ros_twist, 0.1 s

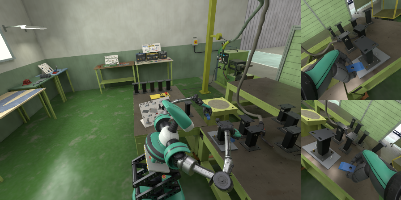R 570 -140 264, 4 22 -97, 98 19 9, 12, tips 14 29 124, 15 66 125, 6 45 63, -10 43 56, -22 42 51. L 585 220 249, 2 -25 -97, -98 20 -7, 12, tips 16 -28 124, 16 -65 125, 6 -45 63, -10 -43 55, -22 -42 51. Base. Camera -119 -905 1075, 11 89 -44, 98 -16 -8

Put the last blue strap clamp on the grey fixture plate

right_twist: {linear: {x: 0.116, y: 0.148, z: -0.172}, angular: {x: 0.39, y: 0.11, z: -0.28}}
right_gripper: {position: 0.000}
right_thumb: {thumb_x: 0.000, thumb_y: 0.000, thumb_z: 0.000}
right_index: {index_x: 0.000, index_y: 0.000, index_z: 0.000}
right_middle: {middle_x: 0.000, middle_y: 0.000, middle_z: 0.000}
right_ring: {ring_x: 0.000, ring_y: 0.000, ring_z: 0.000}
right_little: {little_x: 0.000, little_y: 0.000, little_z: 0.000}
left_twist: {linear: {x: 0.143, y: 0.012, z: -0.200}, angular: {x: -0.49, y: 0.19, z: 0.18}}
left_gripper: {position: 0.000}
left_thumb: {thumb_x: 0.000, thumb_y: 0.000, thumb_z: 0.000}
left_index: {index_x: 0.000, index_y: 0.000, index_z: 0.000}
left_middle: {middle_x: 0.000, middle_y: 0.000, middle_z: 0.000}
left_ring: {ring_x: 0.000, ring_y: 0.000, ring_z: 0.000}
left_little: {little_x: 0.000, little_y: 0.000, little_z: 0.000}
cmd_vel: {linear: {x: 0.000, y: 0.000}, angular: {z: 0.00}}
